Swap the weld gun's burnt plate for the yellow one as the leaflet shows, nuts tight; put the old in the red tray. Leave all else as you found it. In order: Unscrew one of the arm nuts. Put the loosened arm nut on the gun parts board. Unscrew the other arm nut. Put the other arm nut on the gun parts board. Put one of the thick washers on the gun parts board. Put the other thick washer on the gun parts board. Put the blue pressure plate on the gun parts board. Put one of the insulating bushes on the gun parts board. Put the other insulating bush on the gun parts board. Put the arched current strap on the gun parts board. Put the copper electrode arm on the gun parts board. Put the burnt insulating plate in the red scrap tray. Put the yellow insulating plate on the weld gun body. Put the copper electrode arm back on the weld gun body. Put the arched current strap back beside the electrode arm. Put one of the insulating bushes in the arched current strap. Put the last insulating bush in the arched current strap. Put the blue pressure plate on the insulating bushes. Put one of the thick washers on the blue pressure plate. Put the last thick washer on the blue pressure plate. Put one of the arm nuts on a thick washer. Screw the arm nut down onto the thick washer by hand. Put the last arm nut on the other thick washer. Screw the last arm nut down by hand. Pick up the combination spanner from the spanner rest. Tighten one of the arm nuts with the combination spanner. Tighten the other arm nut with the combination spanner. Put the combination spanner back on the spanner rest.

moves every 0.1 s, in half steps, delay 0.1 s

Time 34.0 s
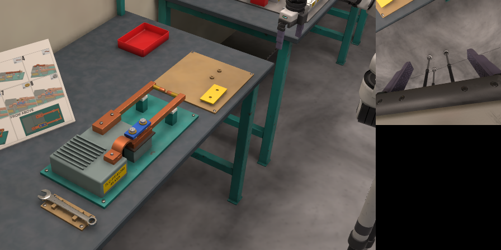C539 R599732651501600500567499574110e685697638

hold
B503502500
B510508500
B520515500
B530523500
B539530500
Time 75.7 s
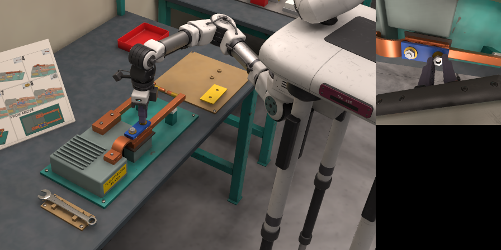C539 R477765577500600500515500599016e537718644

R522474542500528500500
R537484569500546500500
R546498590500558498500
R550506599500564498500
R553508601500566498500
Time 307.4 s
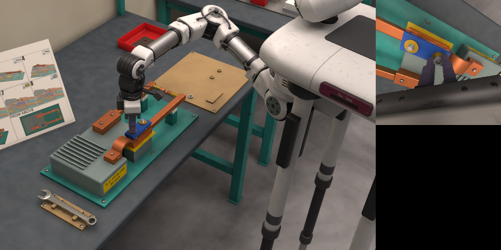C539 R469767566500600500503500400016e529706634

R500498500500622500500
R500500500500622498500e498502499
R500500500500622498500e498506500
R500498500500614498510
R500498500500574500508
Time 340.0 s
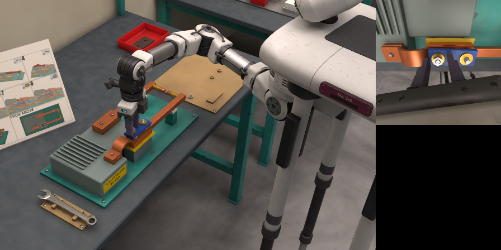C539 R469768566500600500523500597034e525724636

R500498500500412500500
R500500498500434500466
R500500500500462500500
hold
hold
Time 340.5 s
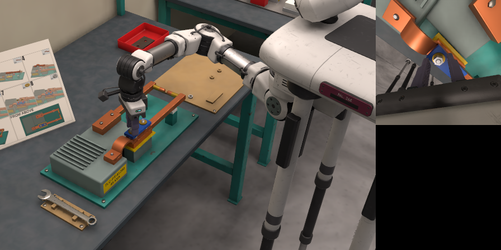C539 R470767566500600500455500590032e525723636

hold
hold
hold
hold
R500500498500548500500
R500500498500596500500
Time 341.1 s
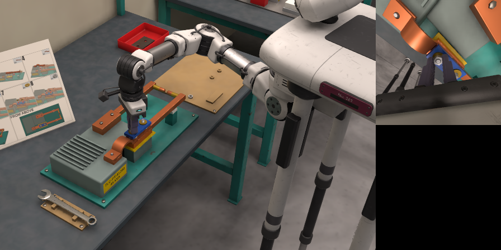C539 R470767566500600500457500590016e525723636

R500500500500620500500
R500500500500622500500
R500500500500624500500
R498500500500622500500
R498500500500622500500
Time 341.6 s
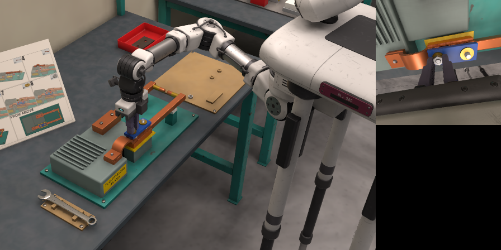C539 R470767565500600500558500581016e526718636

R500500500500622500500
R500498502500624498500
R500498502500624498500
R500498502500622500500
R500498502500622500500
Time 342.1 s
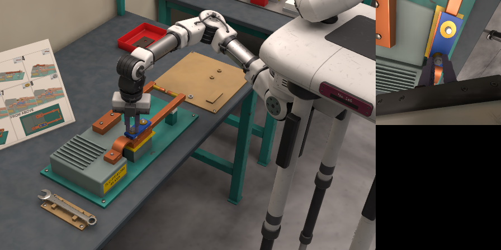C539 R469768565500600499599500486016e527711635

R500498502500622500500
R500498502500622498500e501492498
R502498501500622498500e500500500
R502498501500622498500e500498498
R502498501500622498500e498504500
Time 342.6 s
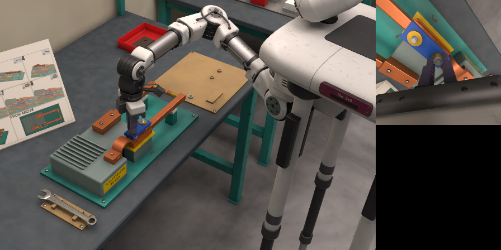C539 R469768565500600500534500406016e529706634

R502498500500624498500
R502498500500624498500e500496498
R502498500500622498500e498504500
R502498500500622498500
R502498500500622498500e498504500
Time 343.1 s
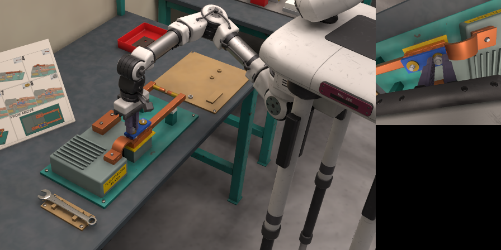C539 R469768566500600500432500427016e529706634

R501498498500622498500e498506500
R501498498498614499500
R501498498498574500500
R500498498500530500500
hold
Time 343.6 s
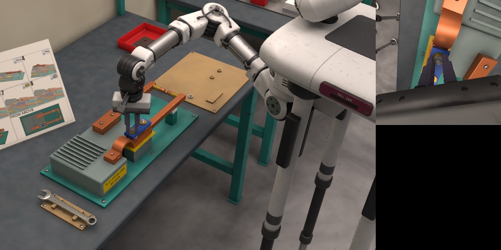C539 R470768566500600500400500505016e529704633

hold
R500498498498500500510
R500498498498500500508
hold
hold
R500500500500492500500
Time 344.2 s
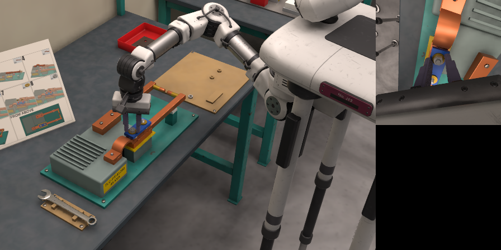C539 R469768565500600500400500506024e529703633

R500500500500450500500
R500500500500406500500
R500502500500382500500
R500502500500378502500
R502502500500378502500
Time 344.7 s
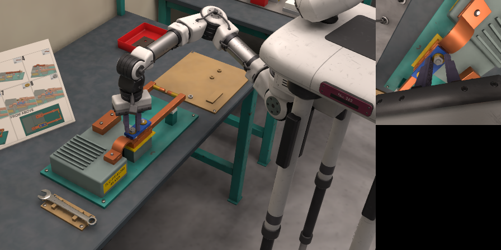C539 R469768566500600499412500453024e528708634

R500500500500378502500e491536504
R500500500502378500500
R500500500500378500500
R500500500500378500500
R500500502500378502500
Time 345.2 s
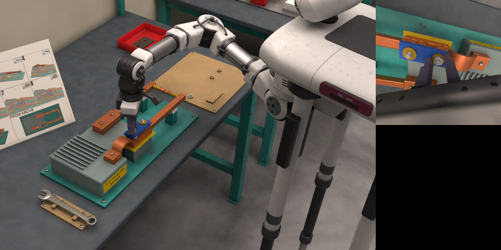C539 R470768565500600500501500400024e526716635

R500500500500376502500
R500500500500376500500
R500500500500378500500
R500502500500378500500
R502502500500378500500
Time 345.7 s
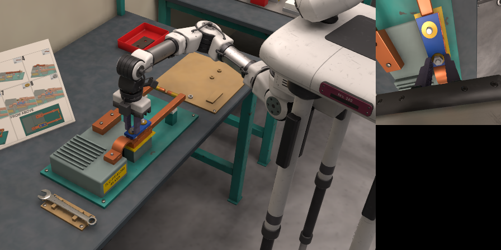C539 R469768566500600500589500455024e525721636

R500500500500378500500e500494498
R500498500500378502500
R500498500500378502500
R500502500500378500500
R498502500500378500500e500506502
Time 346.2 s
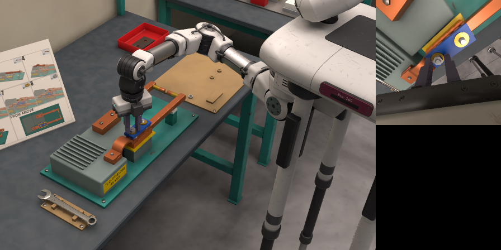C539 R470767565500600500581500558024e525723636

R500500500500378500500e504482501
R502498500500376500500
R500498500500376500500
R500502500500386500476
R500500500500426500500
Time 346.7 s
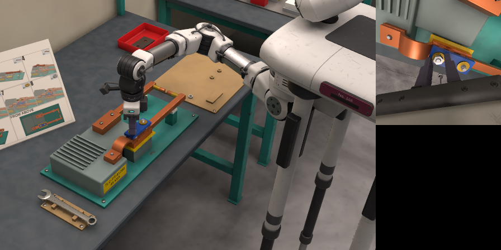C539 R470768565500600500486500599024e525723636

R500500500
hold
R500502500500500500500
hold
R500500500500508500500
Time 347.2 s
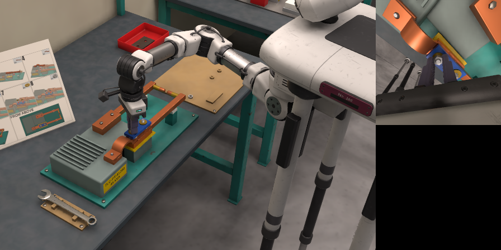C539 R470767566500600500455500589016e524724636

R500500500500548500500
R500500500500586500500
R500500500500570500500
R500500500500530500500
hold
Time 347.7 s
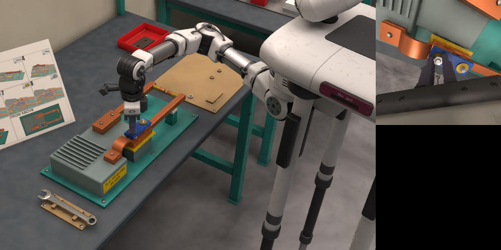C539 R470768566500600500494500600016e525722636

hold
R500500500500548500500
R500500500500590500500
R500500500500574500500
hold
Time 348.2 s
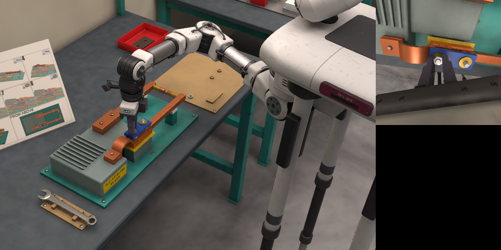C539 R470768565500600500526500596016e525720636

hold
hold
R500500500500550500500
R500500500500590500500
R500500500500574500500
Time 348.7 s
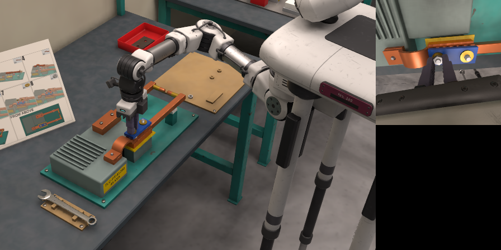C539 R470768565500600500548500587016e525719636

R500500502500532500500
hold
hold
R500500502500502500510
hold
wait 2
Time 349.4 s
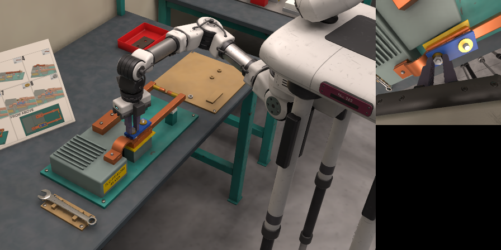C539 R470768565500600500574500567018e526717635

hold
hold
R500498498
R500486498
R503472503
